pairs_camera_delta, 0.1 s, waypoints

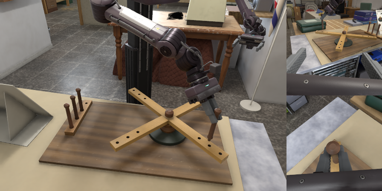R 232 72 665, 41 91 -5, -79 33 -52, 14. L 538 -256 1094, -63 52 -58, -77 -31 56, 110. Base. Camera 645, 2 -83 -55

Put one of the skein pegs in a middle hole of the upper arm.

R: position x=+3 y=+13 z=+4 rotation rx=+0.0 ry=+0.4 rz=+0.1 grip=-13 | L: position x=-1 y=+0 z=+0 rotation rx=-0.1 ry=+0.1 rz=-0.1 | base forward=+0 left=+0 turn_left=+0.0
